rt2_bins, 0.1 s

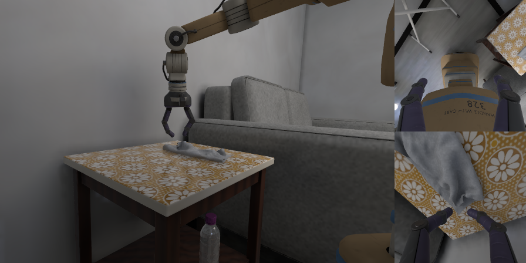R 383 -650 559, -4 -21 -98, 99 14 -7, 28, tips 0 -23 146, 0 21 146. L 284 -10 919, 0 0 -100, 0 -100 0, 126, tips 0 75 146, 0 -74 147. Camera 386 98 650, -9 -99 -11, -100 9 3

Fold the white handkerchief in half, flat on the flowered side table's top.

0 126 127 126 127 130 131 198 128 128 128 128 128 128 128 128 128 128 128 128 0 128 128 128 128 128 128
